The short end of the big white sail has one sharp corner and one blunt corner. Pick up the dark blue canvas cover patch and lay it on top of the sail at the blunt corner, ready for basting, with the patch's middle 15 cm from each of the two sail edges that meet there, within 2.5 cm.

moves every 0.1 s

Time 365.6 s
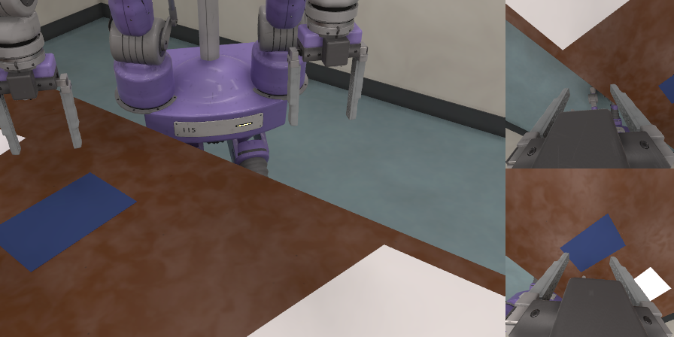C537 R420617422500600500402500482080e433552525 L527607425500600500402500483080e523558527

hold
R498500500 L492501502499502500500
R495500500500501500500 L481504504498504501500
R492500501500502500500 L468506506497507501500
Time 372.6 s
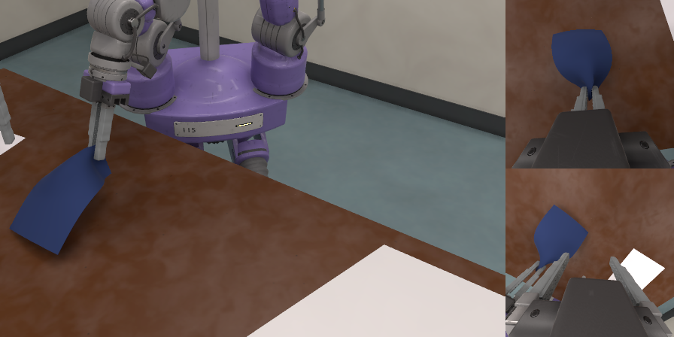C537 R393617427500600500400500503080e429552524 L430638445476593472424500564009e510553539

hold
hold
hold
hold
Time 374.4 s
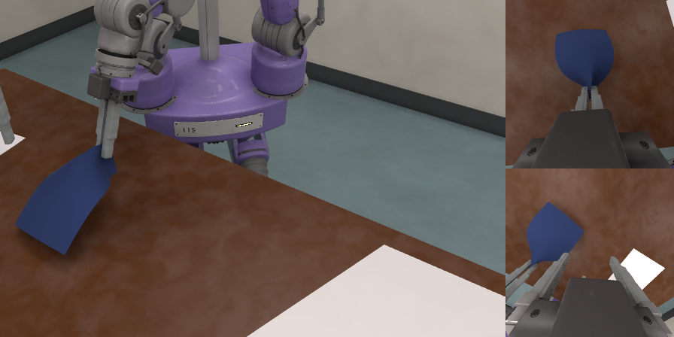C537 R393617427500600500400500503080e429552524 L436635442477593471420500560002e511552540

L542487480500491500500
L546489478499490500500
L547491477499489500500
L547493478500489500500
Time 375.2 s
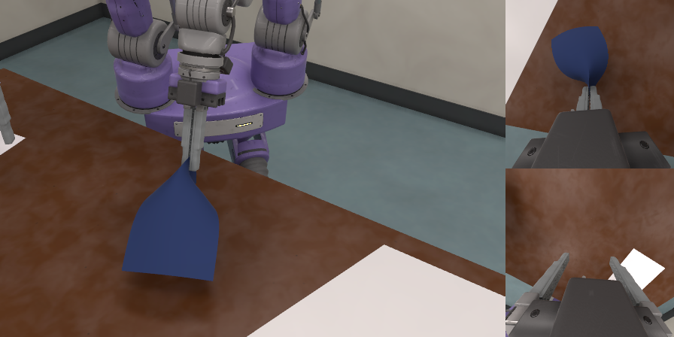C537 R393617427500600500400500503080e429552524 L477628422487593465406499533002e517551541

L547498477499489500500
L547499478499489499500
L547499478500489499500
L547500477500490500500
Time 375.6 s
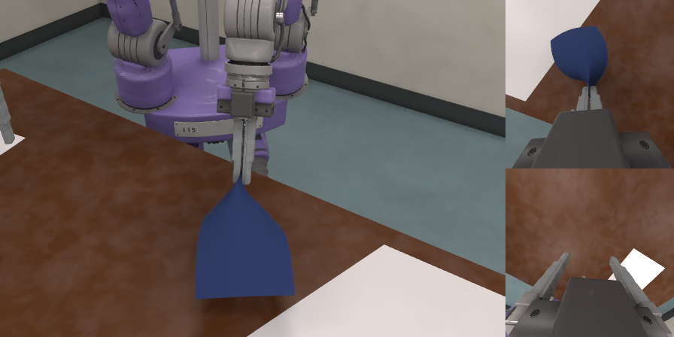C537 R393617427500600500400500503080e429552524 L498628411493593463401500517002e519553536

L547501477500490500500
L547502477500489499500
L547503478499489499500
L547505478499489500500
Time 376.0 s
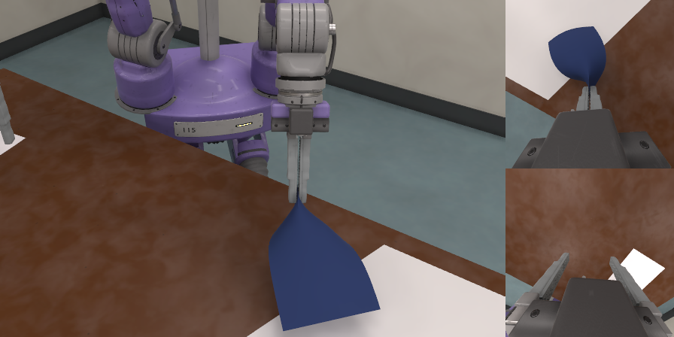C537 R393617427500600500400500503080e429552524 L519629401499593463400500501002e521557529

L547507477500490500500
L547509477500490499500
L545511478500490499500
L543516479499492500500
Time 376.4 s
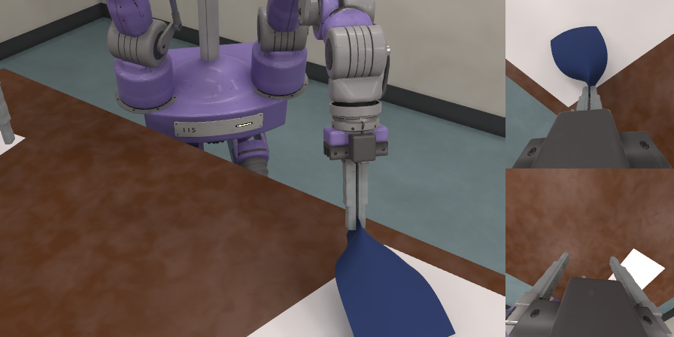C537 R393617427500600500400500503080e429552524 L539634391505593463401500486002e525565518

L541522481499495500500
L532528485500497500500
L522531489
L512531494
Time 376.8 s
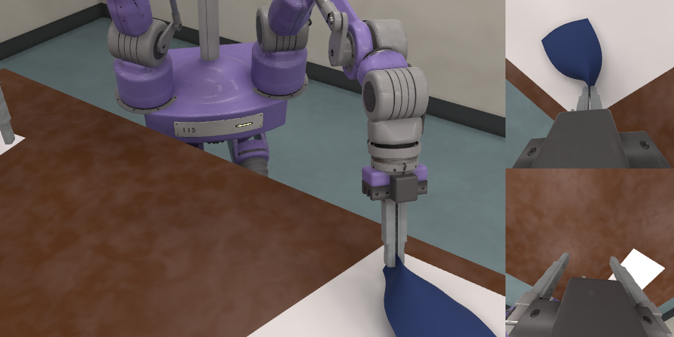C537 R393617427500600500400500503080e429552524 L552646385506593463402500482002e530573510

L505528498
L501523500
L500518500
L499514500
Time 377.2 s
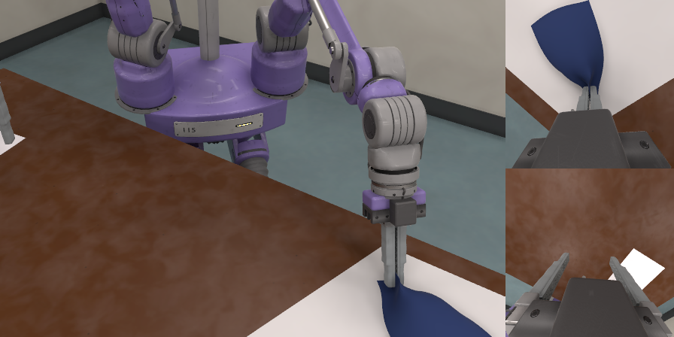C537 R393617427500600500400500503080e429552524 L553656384506593463402500482002e531575508

L499510500
L499507500
hold
hold
L499506500501500500540
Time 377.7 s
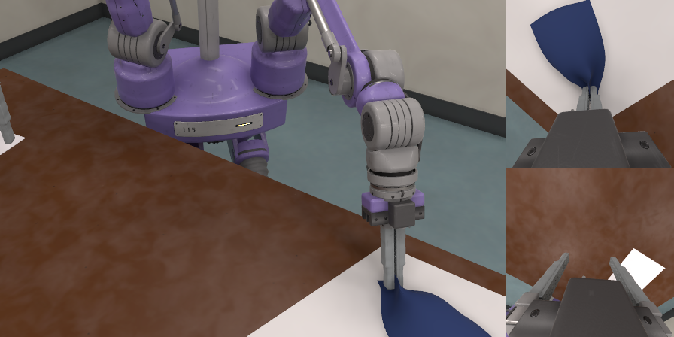C537 R392617427500600500400500503080e429552524 L553656384507592462402500482002e531575508

L499506500501500500540
L499506500501500501540
L500506499501500501540
L501501500501500500540
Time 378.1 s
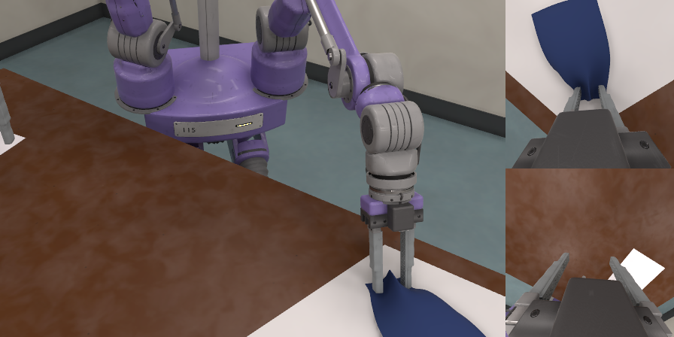C537 R392617427500600500400500503080e429552524 L552657384507593463402500482041e531576507

L501501500501500500540
L501502500500500500532
hold
hold
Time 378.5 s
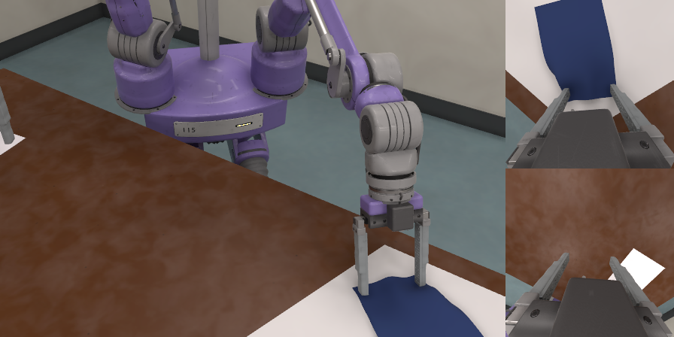C537 R392617427500600500400500503080e429552524 L552657384507593463402500482080e531575507

hold
L500497500
L500489501
L500478504
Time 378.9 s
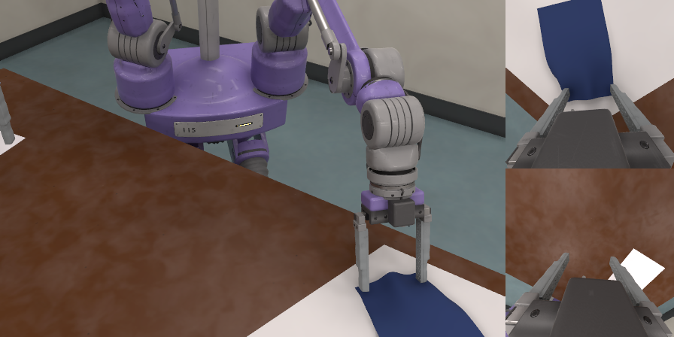C537 R393617427500600500400500503080e429552524 L552654385507593463402500482080e531575508

L499469509
L497464516
L495462523
L494463530
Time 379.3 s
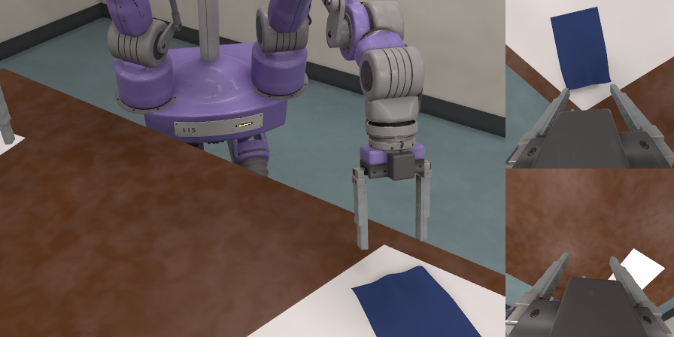C537 R393617427500600500400500503080e429552524 L551638393507593463402500482080e529567516

L493467534
L494472533
L495479529
L496488520
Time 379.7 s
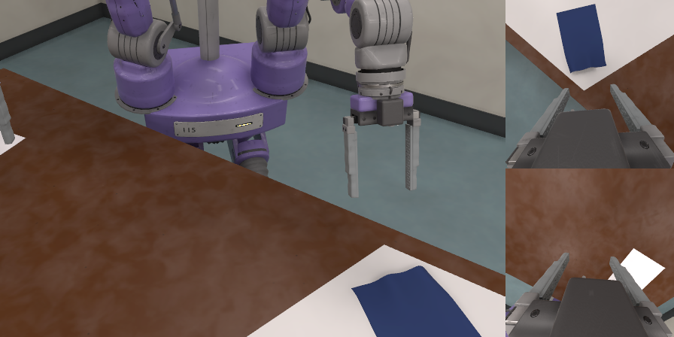C537 R393617427500600500400500503080e429552524 L549627407507593463402500482080e527556531

L498495508
hold
hold
hold
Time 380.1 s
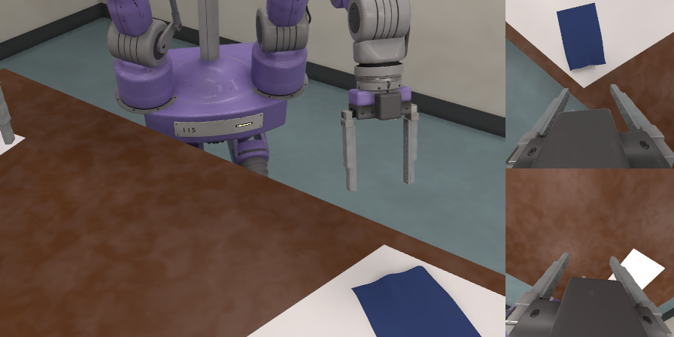C537 R393617427500600500400500503080e429552524 L548626408507593463402500482080e526555533

L503505491
L506511481500499500500
L508517472500497500500
L509521466500496500500
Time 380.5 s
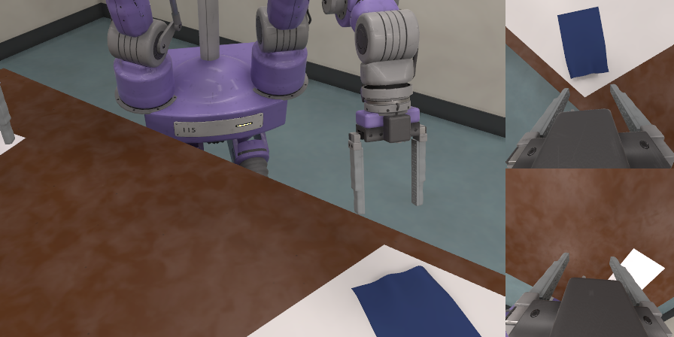C537 R393617427500600500400500503080e429552524 L551632398508593463402500479080e528560525

L510525465500496500500
L510528467500496500500
L508531471500496500500
L506533475500496500500
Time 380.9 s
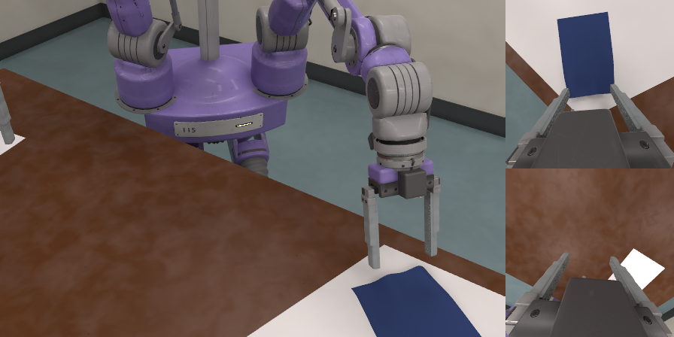C537 R393617427500600500400500503080e429552524 L555645384510593464404500473080e530573510

L504531484499497500500
L503527492499498500500
L502520498
L500514500
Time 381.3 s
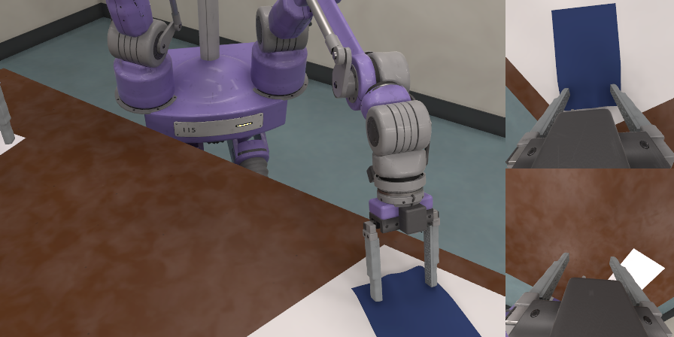C537 R393617427500600500400500503080e429552524 L556656381511593464404500471080e531579505

L500509500
L499505499
L496502499
L493502498
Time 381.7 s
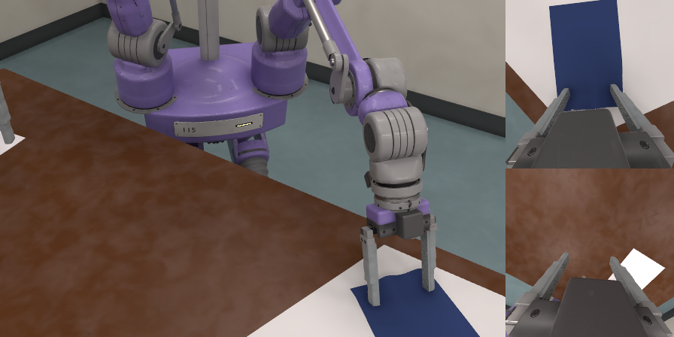C537 R393617427500600500400500503080e429552524 L555658381511593464404500471080e531580504

L491501497
L490501497
L490502497
L491502497
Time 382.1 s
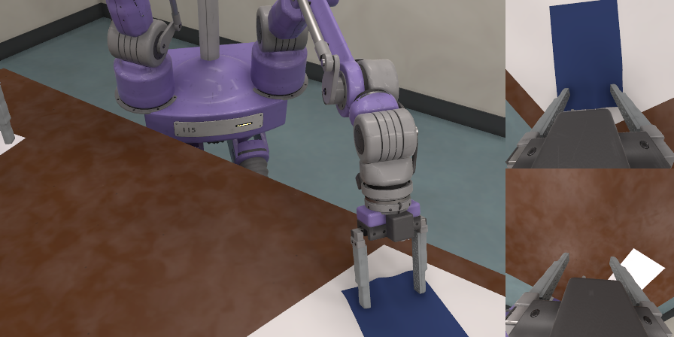C537 R393617427500600500400500503080e429552524 L551658380511593464404500471080e530580504

L494501498
hold
hold
hold
L499493500
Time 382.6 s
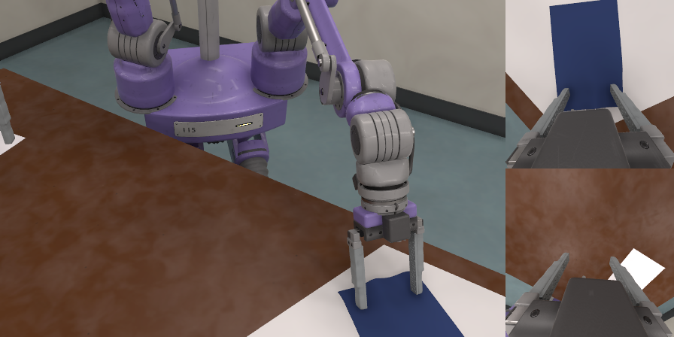C537 R393617427500600500400500503080e429552524 L550658379511593464404500471080e529580503

L499483502
L498473507
L496466512
L494463519
